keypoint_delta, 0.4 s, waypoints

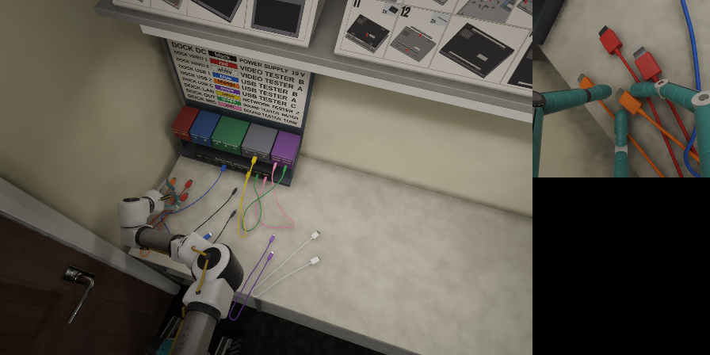R -360 1081 493, 11 82 57, -15 58 -80, 26, tips 0 -19 200, 17 8 200, -17 10 199. Base. Camera 1097, 1 88 47, 100 -1 0

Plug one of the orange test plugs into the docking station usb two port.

R498501493502498504500503496t500500500i499503500m500500501 B500500500
